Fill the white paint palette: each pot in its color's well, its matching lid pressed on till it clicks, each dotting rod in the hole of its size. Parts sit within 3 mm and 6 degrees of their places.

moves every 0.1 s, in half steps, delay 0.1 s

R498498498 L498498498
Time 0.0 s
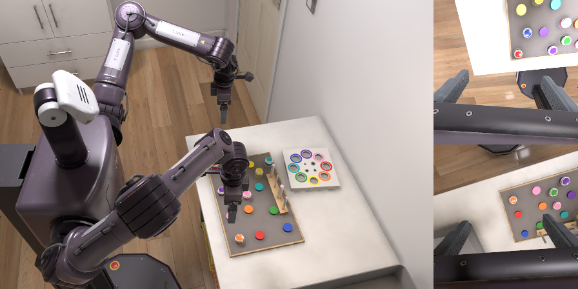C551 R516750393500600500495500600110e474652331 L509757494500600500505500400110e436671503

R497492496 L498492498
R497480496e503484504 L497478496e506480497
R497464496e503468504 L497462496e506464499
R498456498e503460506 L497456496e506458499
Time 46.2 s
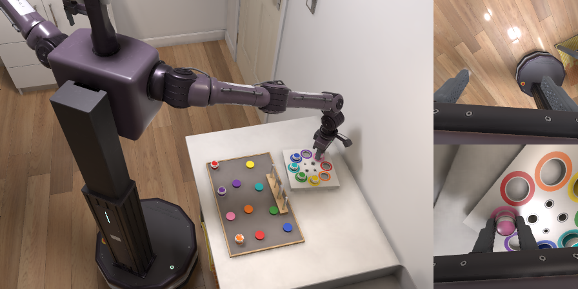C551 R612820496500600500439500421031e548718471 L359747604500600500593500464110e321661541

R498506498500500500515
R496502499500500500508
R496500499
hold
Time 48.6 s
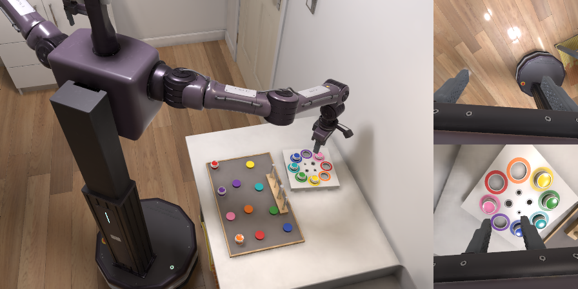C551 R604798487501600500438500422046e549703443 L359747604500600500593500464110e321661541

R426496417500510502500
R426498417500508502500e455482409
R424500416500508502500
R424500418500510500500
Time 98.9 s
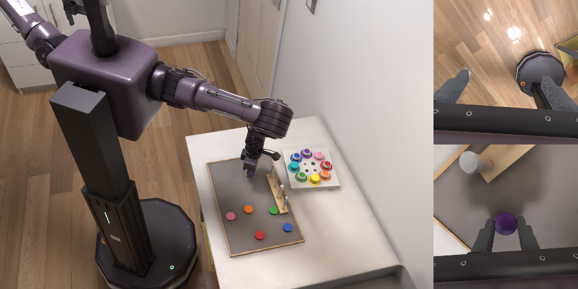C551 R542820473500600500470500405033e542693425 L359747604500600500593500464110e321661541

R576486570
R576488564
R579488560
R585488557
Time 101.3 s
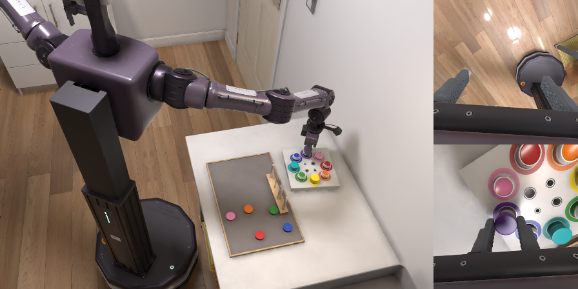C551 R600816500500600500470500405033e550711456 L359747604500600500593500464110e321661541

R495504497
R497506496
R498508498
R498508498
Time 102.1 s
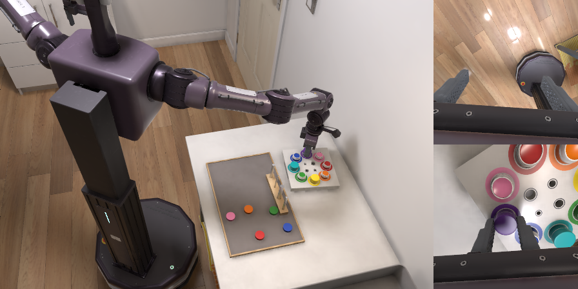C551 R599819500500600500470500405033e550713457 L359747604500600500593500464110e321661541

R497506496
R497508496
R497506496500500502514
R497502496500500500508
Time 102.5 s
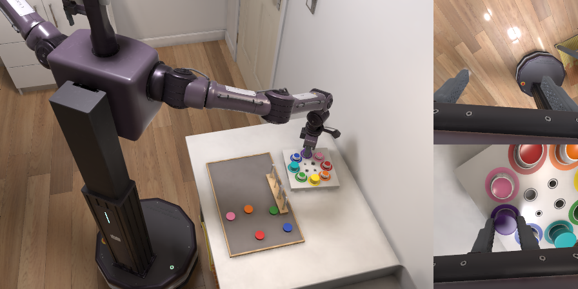C551 R599819500501600500470500405033e550713457 L358747604500600500593500464110e321661541

R497500496
hold
hold
hold
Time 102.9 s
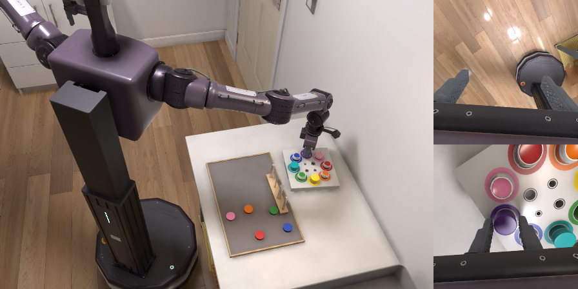C551 R599820500500600500470500405045e550713456 L359747604500600500593500464110e321661541

R498496498
hold
hold
hold
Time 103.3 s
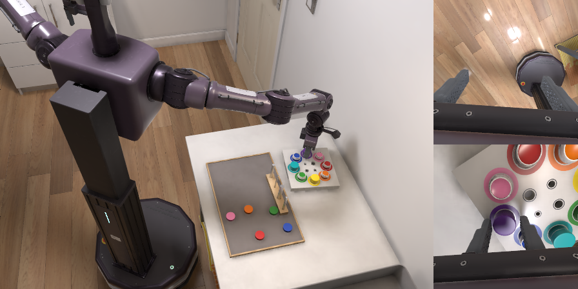C551 R599820500500600500470500405041e550713456 L359747604500600500593500464110e321661541

hold
R496482499
R494462497
R489440491
R481424482500500500506
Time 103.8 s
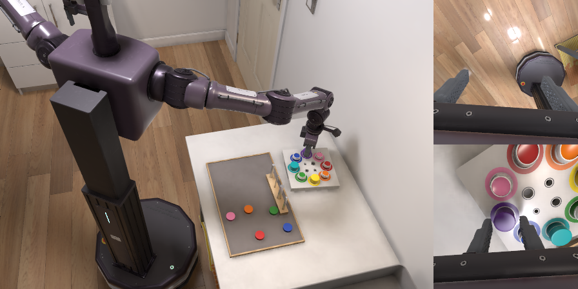C551 R599816499500600500470500405041e550711454 L359747604500600500593500464110e321661541

R467420464
R450428446
R436450430
R426472419
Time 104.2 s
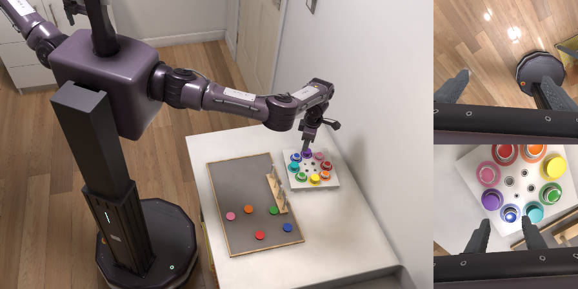C551 R592800492501600500470500405047e548702439 L359747604500600500593500464110e321661541

R422488416
R422498418e455466423
R422502420e452470432
R422500420e446470435
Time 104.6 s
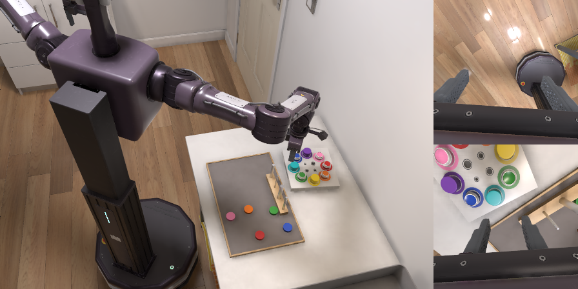C551 R576796475501600500470500405047e539693419 L359747604500600500593500464110e321661541

R420500416e439466436
R422500418e436466444
R420502416e430464449
R420504418e429466457
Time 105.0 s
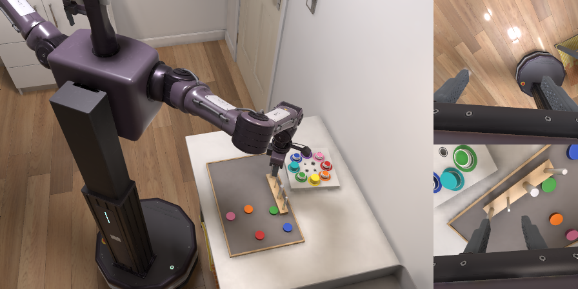C551 R559796457501600500470500405047e525685405 L359747604500600500593500464110e321661541

R422518422e434472465
R429536425e448482475
R445558437
R461574451e520504511
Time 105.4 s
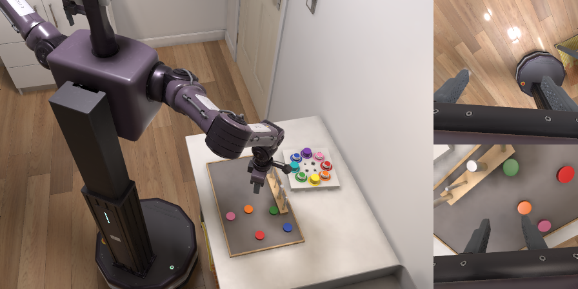C551 R542801440501600500470500405047e510679396 L358747604500600500593500464110e321661541

R478576471
R488566484
R497548494
R499530496
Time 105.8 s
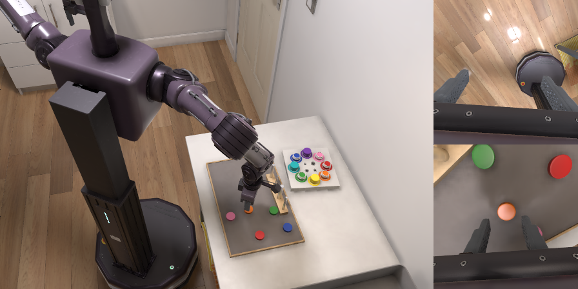C551 R536817433500600500470500405047e516683399 L359747604500600500593500464110e321661541

R500514498
hold
hold
hold
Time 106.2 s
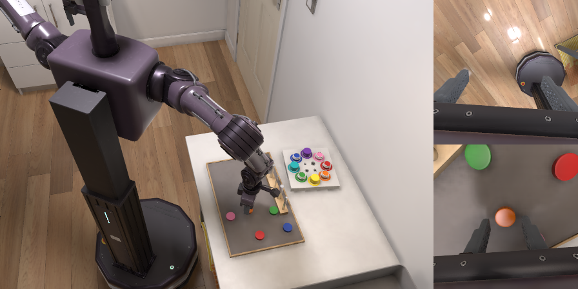C551 R536821433500600500470500405047e519685400 L359747604500600500593500464110e321661541

hold
R500500498
R500502498
hold
hold
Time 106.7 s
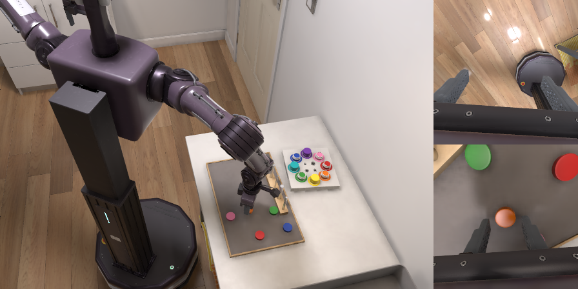C551 R536821433500600500470500405047e519685400 L359747604500600500593500464110e321661541

hold
R502514498
R502528498500500500477
R500526498
R500516498
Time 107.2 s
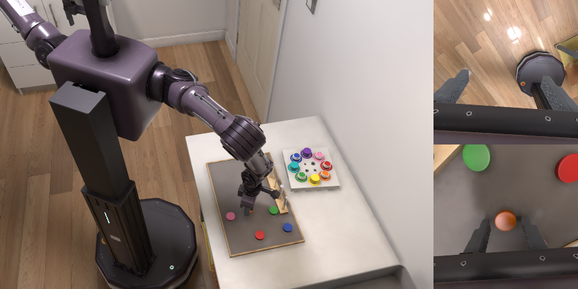C551 R536824433500600500470500405047e521688401 L359747604500600500593500464110e321661541

Re502506500
hold
hold
hold
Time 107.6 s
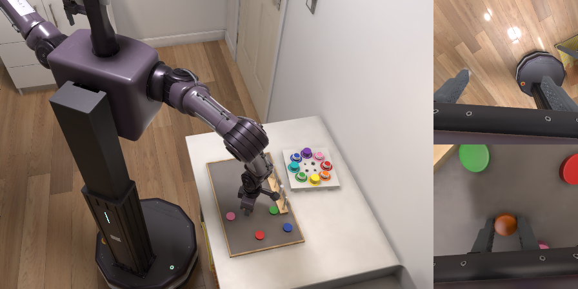C551 R536827433500600500470500405033e523689402 L359747604500600500593500464110e321661541

hold
hold
R500484498
R500466498
R502446500e470470486
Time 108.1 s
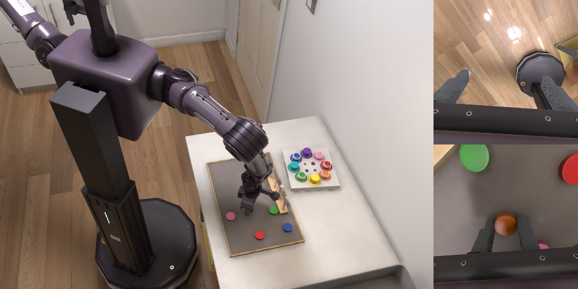C551 R537825433500600500470500405033e522688401 L359747604500600500593500464110e321661541

R511428505e461460483
R524414513e464458489
R539412521e473462496
R559426530e499480508
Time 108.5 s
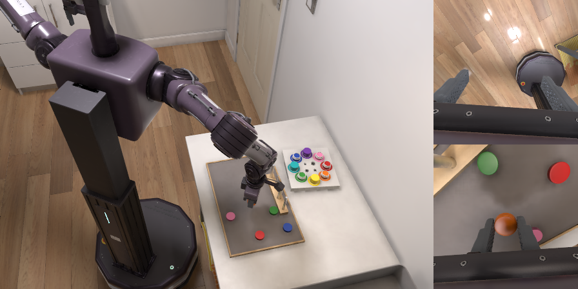C551 R538813433501600500470500405033e514679398 L359747604500600500593500464110e321661541

R578444538e525500517
R591468546e548520526
R598486551e561530534
R598494551e567534543
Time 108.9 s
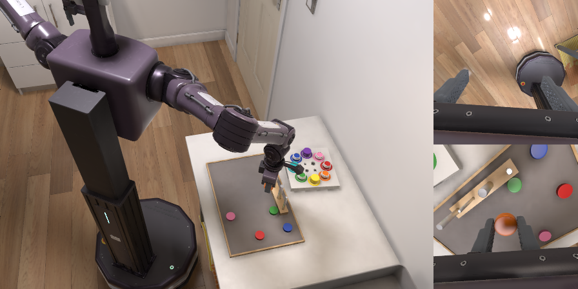C551 R555798442500600500470500405033e518678401 L358747604500600500593500464110e321661541

R596496549e566532551
R594498550e562536554
R591498548e556540555
R593498548
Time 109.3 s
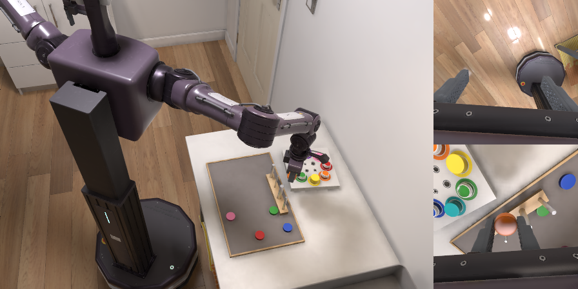C551 R575797452500600500470500405033e532686411 L359747604500600500593500464110e321661541

R593500548
R593506546
R589518544
R576534538
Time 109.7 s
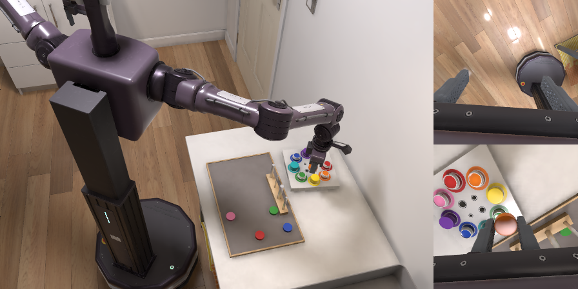C551 R599798464500600500470500405033e543695427 L359747604500600500593500464110e321661541

R565548529
R545556520
R526560511
R512548502
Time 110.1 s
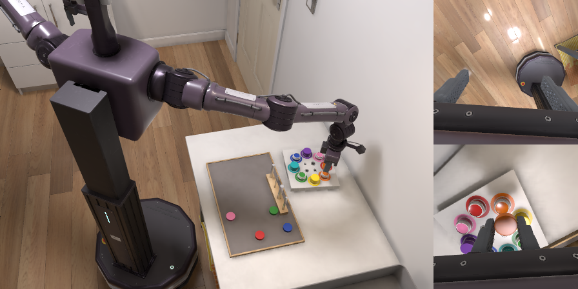C551 R613808472499600500470500405033e549708447 L359747604500600500593500464110e321661541

R502532498
R497516496
hold
hold
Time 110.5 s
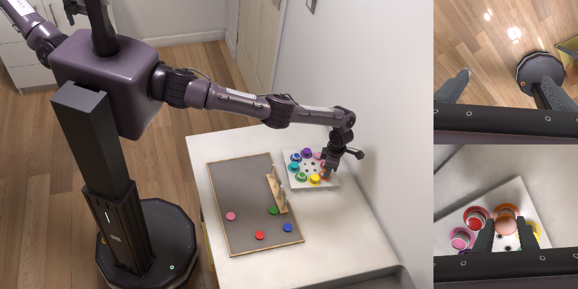C551 R615816472500600500470500405033e549714453 L359747604500600500593500464110e321661541

hold
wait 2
R496496499
R496494501
hold
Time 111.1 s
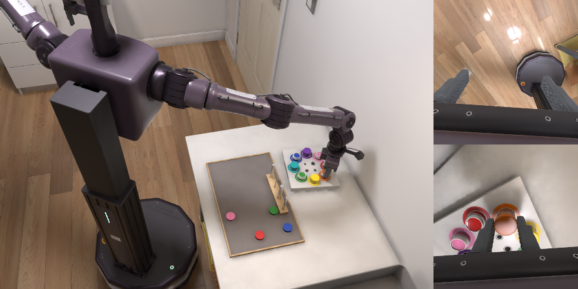C551 R615816472500600500470500405033e549714453 L359747604500600500593500464110e321661541

hold
R496498499
hold
hold
R495502497
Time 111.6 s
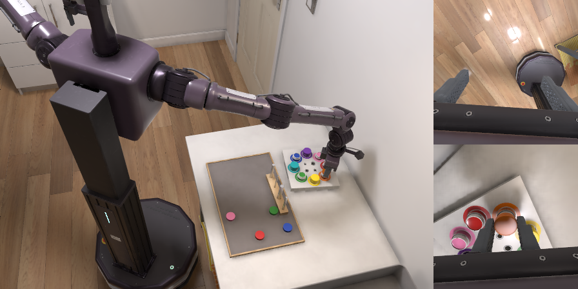C551 R615816472500600500470500405033e549714453 L359747604500600500593500464110e321661541

R495504497
R496504499
R496506499
R496506499
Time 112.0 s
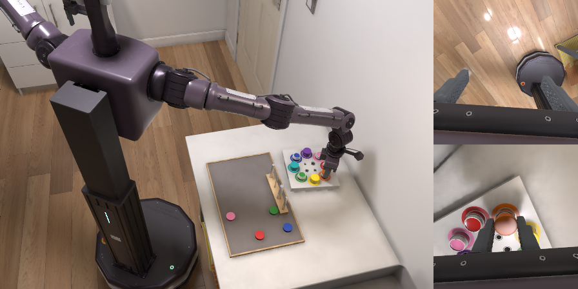C551 R614817472500600500470500405033e549714453 L359747604500600500593500464110e321661541

R496506499
R496508499
R496508499
R498506500
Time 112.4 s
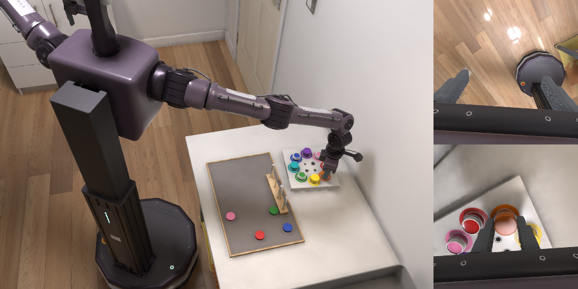C551 R614819472500600500470500405033e549716454 L359747604500600500593500464110e321661541

R496506499
R496508499500500500514
R496504499500500502508
R496500499
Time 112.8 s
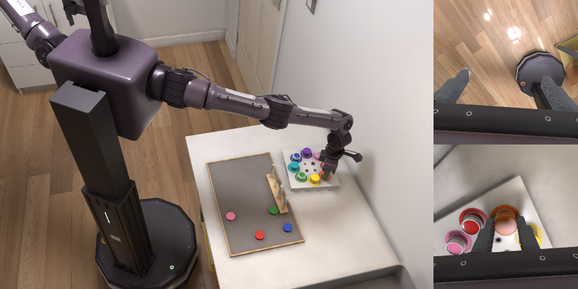C551 R614819472501600500470500405033e549716454 L358747604500600500593500464110e321661541

R496498499
hold
hold
hold
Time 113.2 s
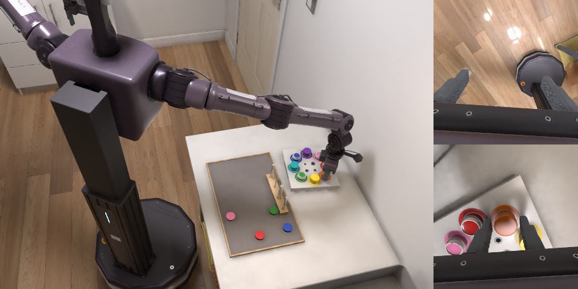C551 R614820472500600500470500405041e549716454 L359747604500600500593500464110e321661541

hold
hold
R498482498
R495466493
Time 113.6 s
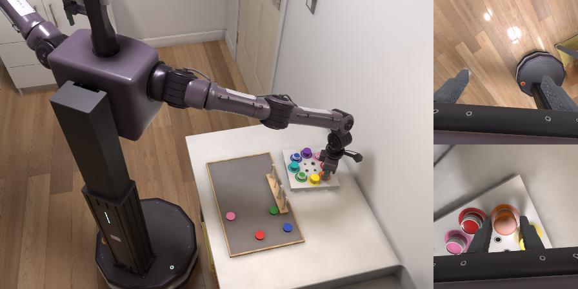C551 R614820472500600500470500405041e549716454 L359747604500600500593500464110e321661541

R480464473500510500500
R463472453500522500506
R455484440500532498500
R453492438500536500500
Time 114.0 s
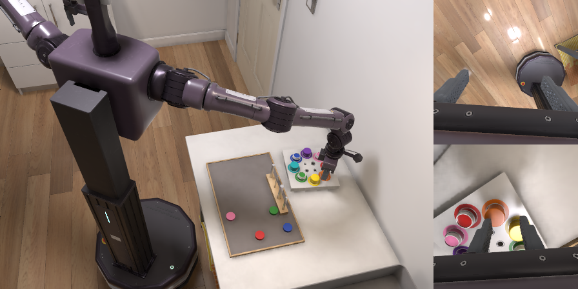C551 R611813466500600500462500408041e549708442 L359747604500600500593500464110e321661541

R454496442500538502500
R454496444500538500500
R454498442502538500500
R455498438502538500500e478466459
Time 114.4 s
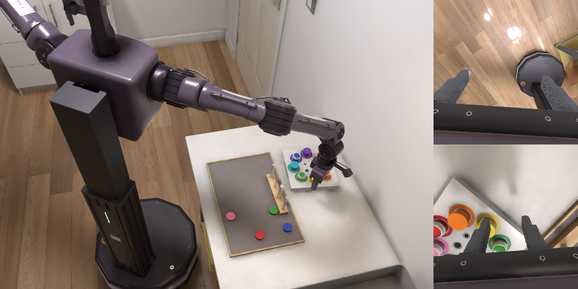C551 R601812454500600499438500422047e545696430 L359747604500600500593500464110e321661541

R453498438500540500500
R452498442500538500500
R453498440500538500500
R457498441500538500500
